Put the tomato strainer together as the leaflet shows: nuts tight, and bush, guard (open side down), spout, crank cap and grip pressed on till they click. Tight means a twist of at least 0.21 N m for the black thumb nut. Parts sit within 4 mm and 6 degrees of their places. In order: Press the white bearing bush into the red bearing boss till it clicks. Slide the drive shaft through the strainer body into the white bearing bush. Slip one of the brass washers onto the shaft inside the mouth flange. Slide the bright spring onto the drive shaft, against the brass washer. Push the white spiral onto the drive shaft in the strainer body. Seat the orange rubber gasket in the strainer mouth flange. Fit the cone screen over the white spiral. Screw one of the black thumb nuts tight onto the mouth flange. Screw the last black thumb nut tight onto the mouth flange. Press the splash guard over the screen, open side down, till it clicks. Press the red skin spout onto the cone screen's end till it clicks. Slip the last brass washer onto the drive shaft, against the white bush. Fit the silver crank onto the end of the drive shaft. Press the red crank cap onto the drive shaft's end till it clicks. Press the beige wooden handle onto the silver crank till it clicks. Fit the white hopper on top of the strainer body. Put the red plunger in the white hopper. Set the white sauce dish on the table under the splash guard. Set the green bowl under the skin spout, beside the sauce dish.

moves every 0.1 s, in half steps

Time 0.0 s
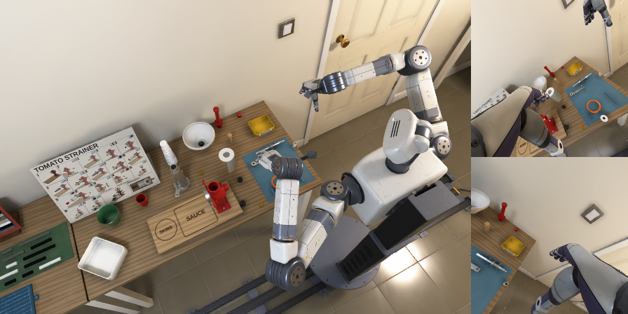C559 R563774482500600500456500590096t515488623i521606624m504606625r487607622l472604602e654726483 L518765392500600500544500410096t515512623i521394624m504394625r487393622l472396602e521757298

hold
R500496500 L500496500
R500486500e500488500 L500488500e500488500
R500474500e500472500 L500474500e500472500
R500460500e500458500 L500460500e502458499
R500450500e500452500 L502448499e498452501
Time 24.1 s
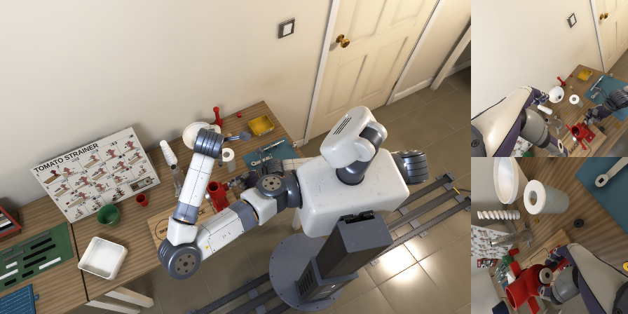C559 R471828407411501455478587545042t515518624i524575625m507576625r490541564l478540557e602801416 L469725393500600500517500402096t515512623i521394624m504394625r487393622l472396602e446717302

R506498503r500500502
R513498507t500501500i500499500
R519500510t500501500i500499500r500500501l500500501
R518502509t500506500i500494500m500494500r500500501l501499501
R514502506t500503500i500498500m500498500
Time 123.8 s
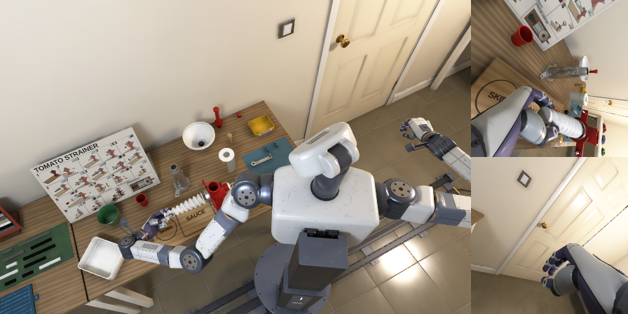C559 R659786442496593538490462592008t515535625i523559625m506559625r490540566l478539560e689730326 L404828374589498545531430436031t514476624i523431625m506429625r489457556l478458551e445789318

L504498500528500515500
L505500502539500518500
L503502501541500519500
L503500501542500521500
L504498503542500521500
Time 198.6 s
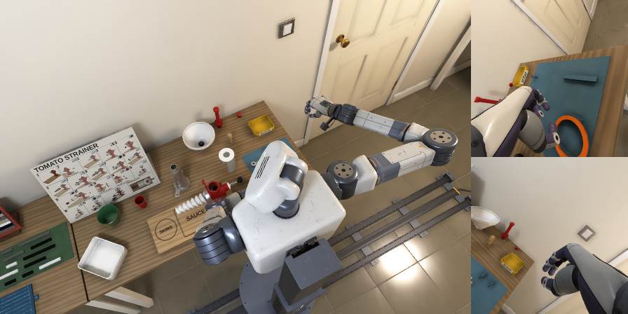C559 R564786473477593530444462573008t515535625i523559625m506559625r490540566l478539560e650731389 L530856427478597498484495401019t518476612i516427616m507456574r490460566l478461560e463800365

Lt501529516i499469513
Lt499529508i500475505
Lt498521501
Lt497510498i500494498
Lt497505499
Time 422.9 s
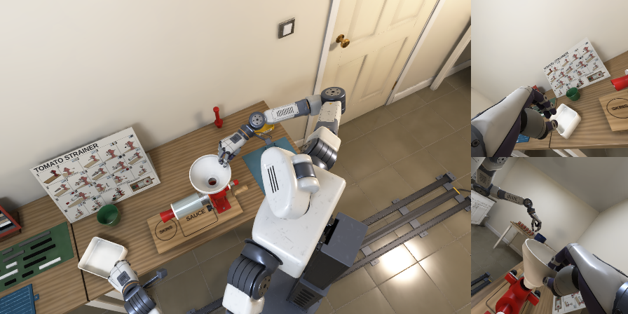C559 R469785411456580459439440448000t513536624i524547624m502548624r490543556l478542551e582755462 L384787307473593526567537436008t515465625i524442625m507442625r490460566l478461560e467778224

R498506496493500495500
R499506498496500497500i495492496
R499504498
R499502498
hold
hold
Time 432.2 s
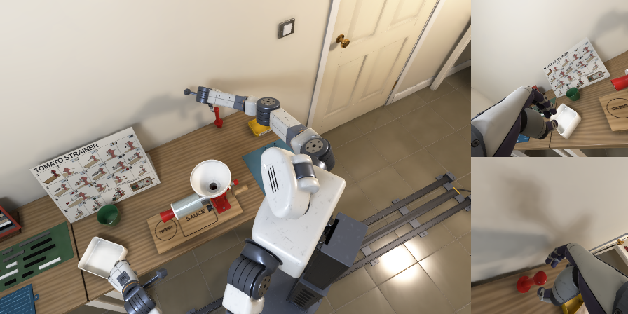C559 R450821520500600500532500595050t515514625i524579625m506579625r490541566l478539560e515759457 L384787307473593526567537436008t515465625i524442625m507442625r490460566l478461560e467778224

R500548500
R502538499
R499526498
R500516500
R502510499
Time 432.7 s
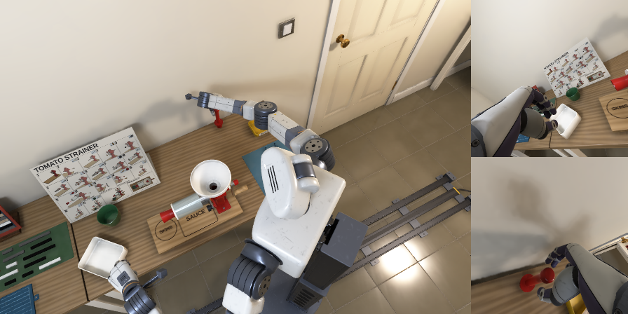C559 R450828520500600500532500595050t515514625i524579625m506579625r490541566l478539560e513762454 L384787307473593526567537436008t515465625i524442625m507442625r490460566l478461560e467778224

hold
hold
hold
Rt500506500i500494501m500495501
Rt500512500i500488501m500489501
Rt500512500i500488500m500488500
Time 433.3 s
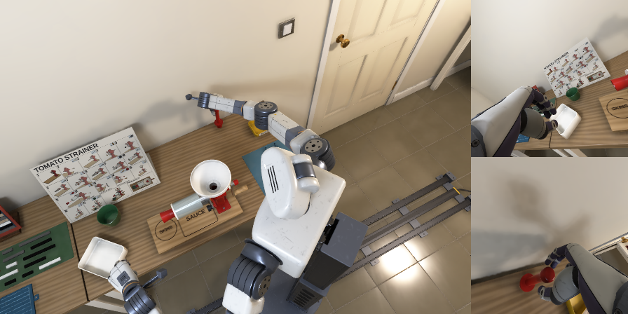C559 R451829519500600500532500595039t515520625i524573626m506575626r490541566l478539560e513763454 L384787307473593526567537436008t515465625i524442625m507442625r490460566l478461560e467778224

Rt500511500i500485500m500487500
Rt500511500i500493500m500488500
Rt501505499i499497499m500499499
Rt502514495i498495497m500498497r500500498l501501498
Rt503522492i498491496m500494495r500500497
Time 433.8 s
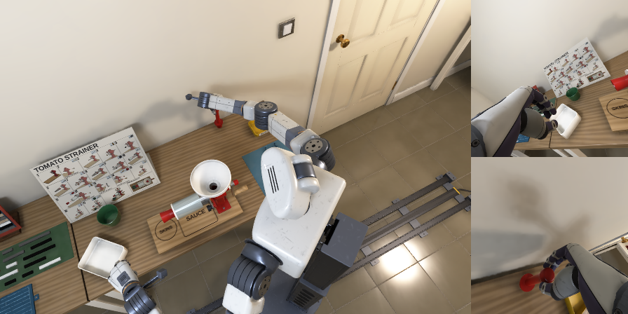C559 R451829519500600500532500595025t515526625i524566626m506566626r490541565l479539559e513763454 L384787307473593526567537436008t515465625i524442625m507442625r490460566l478461560e467778224

Ri498489496m500492496l501500497
Rt502521493i498486496m500489496r500500497l500500497
Rt502521494r500500497
Rm500490497r500500497l500500498
Rr500500497l501501498
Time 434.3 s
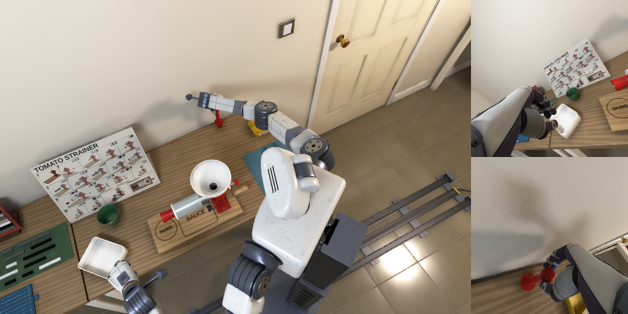C559 R451829519500600500532500595024t515527624i524565626m506566625r490540561l479540555e513763454 L384787307473593526567537436008t515465625i524442625m507442625r490460566l478461560e467778224

hold
Rt502522493r500501497l500501498
hold
R498498501
Rr499501499l500501499
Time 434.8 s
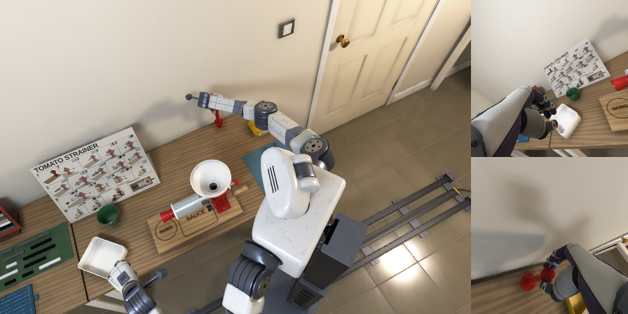C559 R451829520500600500532500595024t515526624i524565626m506566625r490541557l479541552e513763454 L384787307473593526567537436008t515465625i524442625m507442625r490460566l478461560e467778224

hold
hold
R505472488r500501499l500500499e528488519
R510442475500496500500e552480536
R508418451500486500500
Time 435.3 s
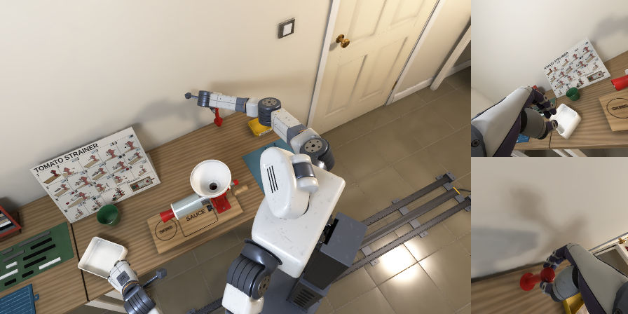C559 R451822517500600500531500595024t515526624i524565626m506566625r490543556l478542551e518761457 L384787307473593526567537436008t515465625i524442625m507442625r490460566l478461560e467778224

R504410428500474500500
R495402408502464499500
R492398396501456497500
R490396388498450496500e546464524
R490396386498446496500e535462520
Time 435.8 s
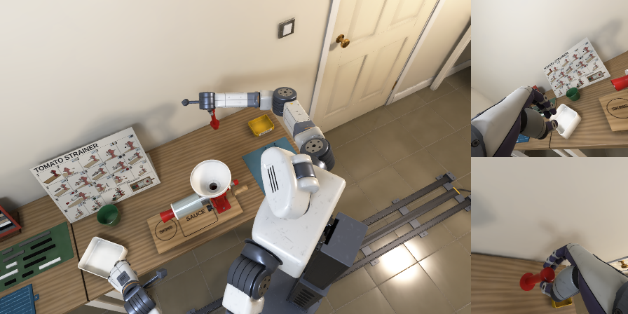C559 R450798493501600501497499600024t515527624i524565626m506566625r490543556l478542551e533755465 L384787307473593526567537436008t515465625i524442625m507442625r490460566l478461560e467778224

R493398386498444496500e526462516
R497396385500442496500e520466512
R499396384498442496500e509466509
R499396381498440496500e502460508
R503396384497438495500
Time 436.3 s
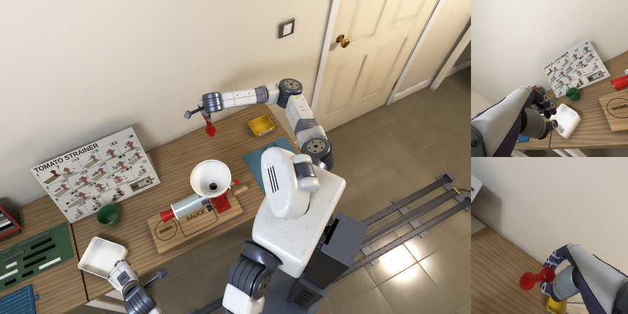C559 R449773465503600503450499587024t515527624i524565626m506565625r490543556l478542551e537746468 L384787307473593526567537436008t515465625i524442625m507442625r490460566l478461560e467778224

R507398384497436495500
R513402381498434496500
R516406379496432497500
R515412373496428497500
R513422367496426500500
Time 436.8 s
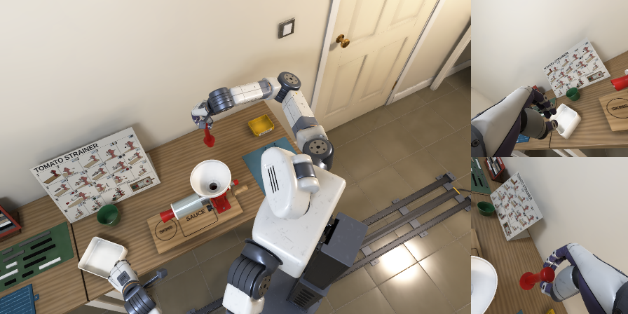C559 R452751435504600504411502546024t515527624i524565626m506565625r490543556l478542551e533738468 L384787307473593526567537436008t515465625i524442625m507442625r490460566l478461560e467778224

R507438361496424500500
R506452355495424503500
R505472362495428503500e444490479
R506488377495438503500e452496482
R504512412496454502500e465512484
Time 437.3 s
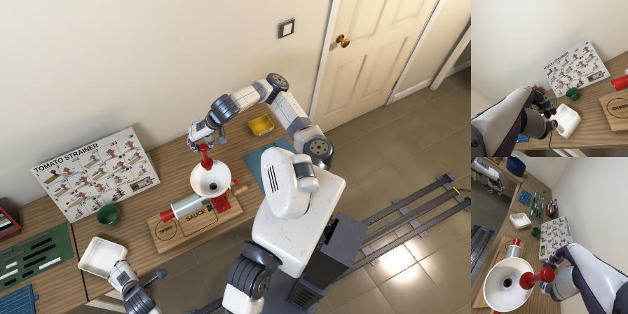C559 R454743403501600502401501490024t515527624i524565626m506565625r490543556l478542551e521734464 L384787307473593526567537436008t515465625i524442625m507442625r490460566l478461560e467778224

R501528445496470502500e482526491
R499526476e493522495
Re499508498
hold
hold
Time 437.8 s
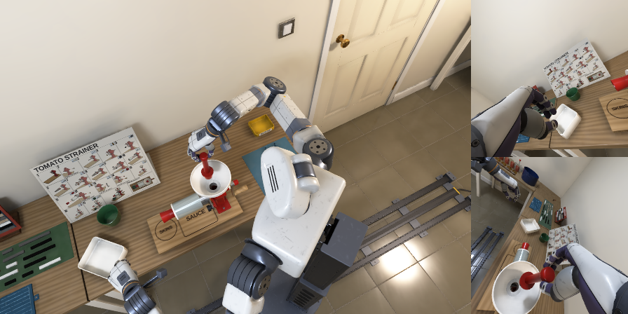C559 R454747398500600501402500481024t515527624i524565626m506565625r490543556l478542551e519737463 L384787307473593526567537436008t515465625i524442625m507442625r490460566l478461560e467778224

hold
R498518501500500496500
R499540503503500492500
R501560502
R500566500
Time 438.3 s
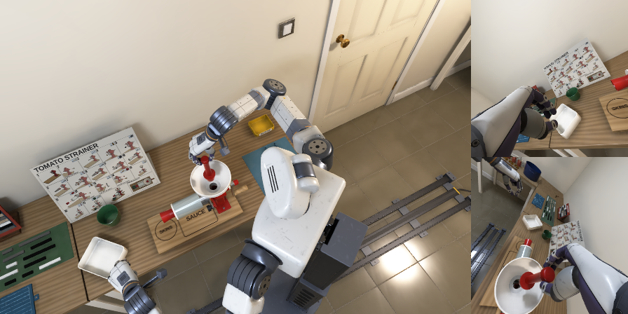C559 R454755399504600502402504481024t515527624i524565626m506565625r490543556l478542551e519741463 L384787307473593526567537436008t515465625i524442625m507442625r490460566l478461560e467778224

R502574499
R500572500
R500562500
R500546500
R500528500
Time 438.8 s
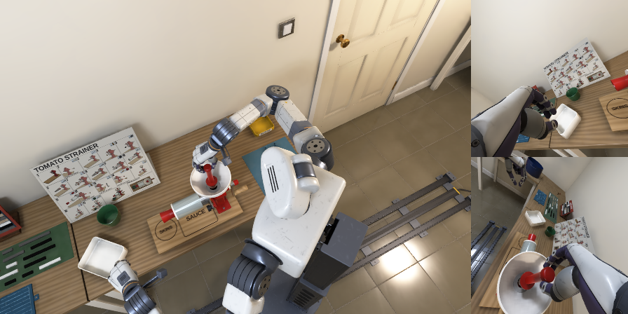C559 R454770399504600502402504481024t515527624i524565626m506565625r490543556l478542551e524750463 L384787307473593526567537436008t515465625i524442625m507442625r490460566l478461560e467778224

R500516500
hold
Rt503522493
hold
hold
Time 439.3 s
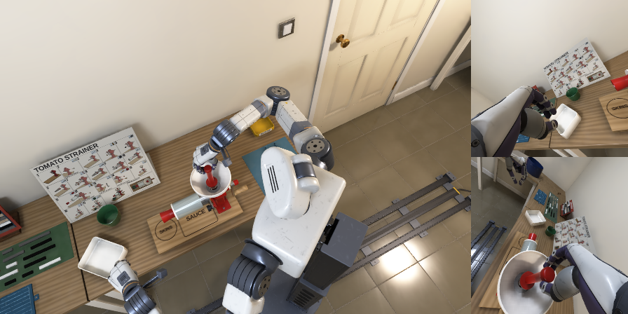C559 R454771399504600502402504481024t515527624i524565626m506565625r490543556l478542551e524751463 L384787307473593526567537436008t515465625i524442625m507442625r490460566l478461560e467778224

R500500500
R498504501
R498508501503500501500
R500510500
R502510499
R500508500
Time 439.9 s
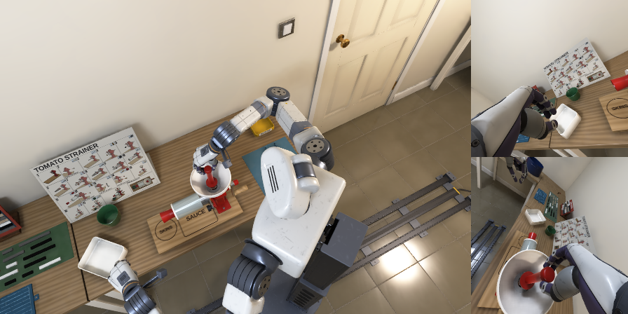C559 R454773399503600503402504481024t515527624i524565626m506565625r490543556l478542551e525752463 L384787307473593526567537436008t515465625i524442625m507442625r490460566l478461560e467778224

R500506500
R500506500
R500508500
R500510500
R500510500
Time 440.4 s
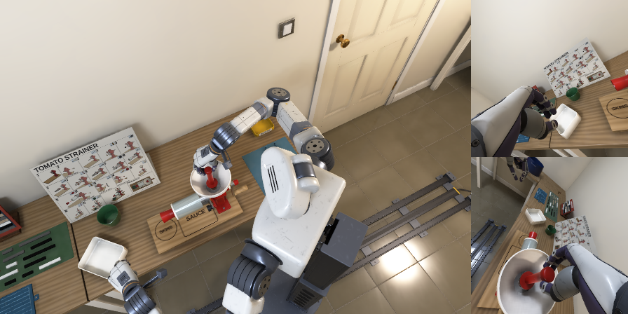C559 R453775399503600504402504481024t515527624i524565626m506565625r490543556l478542551e525753463 L384787307473593526567537436008t515465625i524442625m507442625r490460566l478461560e467778224

R500512500
R500512500
R502512499
R502512499
R502512499
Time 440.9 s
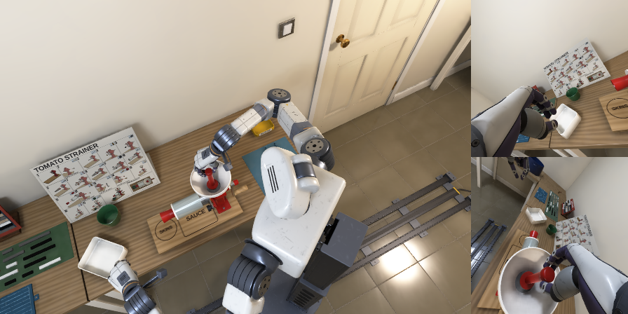C559 R454778399503600503402504481024t515527624i524565626m506565625r490543556l478542551e526755463 L384787307473593526567537436008t515465625i524442625m507442625r490460566l478461560e467778224

R500512500
R500512500
R500512500
R500512500
R500510500
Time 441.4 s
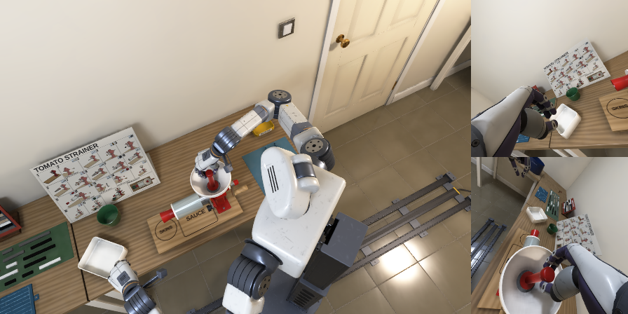C559 R454781399503600504402504481024t515527624i524565626m506565625r490543556l478542551e527756463 L384787307473593526567537436008t515465625i524442625m507442625r490460566l478461560e467778224

R500508500
R500506500
hold
hold
Rt501511497i499494498m500496498
R499502503t500499500i500499500m500499500
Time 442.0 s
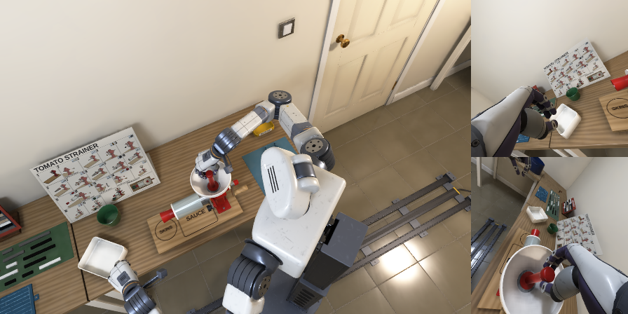C559 R454782398503600503402504481024t515526624i524566626m506566625r490543556l478542551e527757463 L384787307473593526567537436008t515465625i524442625m507442625r490460566l478461560e467778224

Rt500498500i500502500m500502500
Rt500496500i500504500m500504500
Rt500491500i500512500m500511500r500499502l500499501
Rt500489500i499513500m500513500r500497503l501497503
Rt500493500i499509500m500509500r500498506l501498505
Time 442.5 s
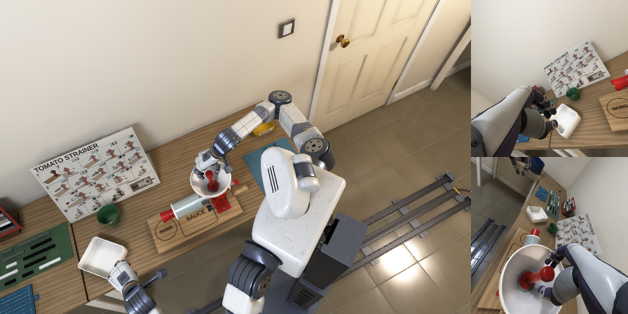C559 R454782399503600503402504481048t515515624i524579626m506578625r490540558l478539553e528757463 L384787307473593526567537436008t515465625i524442625m507442625r490460566l478461560e467778224

Ri499503500r500499504
Rr500500503l500500502
Rr500500502l500500502
Rr500500502
Rr500500502
R498484501r500500502l501500502
R498460501497500499500r500500502
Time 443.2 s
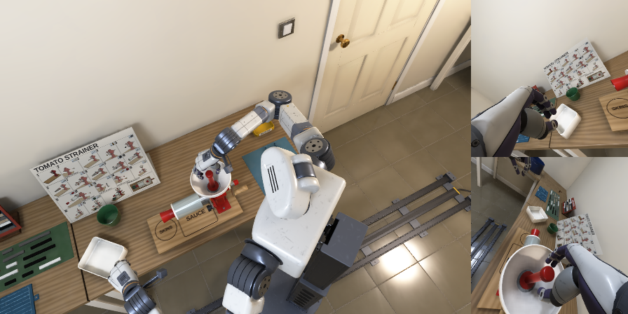C559 R454782399503600503402504481050t515514624i523580626m506580625r490540564l479539558e527757463 L384787307473593526567537436008t515465625i524442625m507442625r490460566l478461560e467778224

R499432516487502500500r500500502
R503414541468508503500l500500501
R520416573457512513500
R549434599459512526500e679482533
R569464613477512530500e703472519
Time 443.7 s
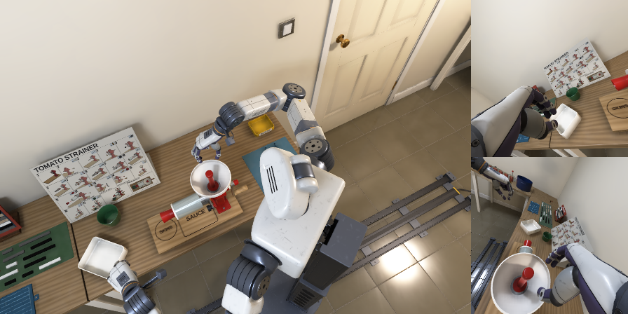C559 R456764410495598480401492488050t515514624i523580626m506580625r490540566l479539559e546751468 L383787307473593526567537436008t515465625i524442625m507442625r490460566l478461560e467778224

R574492613500516522500
R559514598519518510500
R541528580531520500500
R528532562534522496500
R519528546529522499500
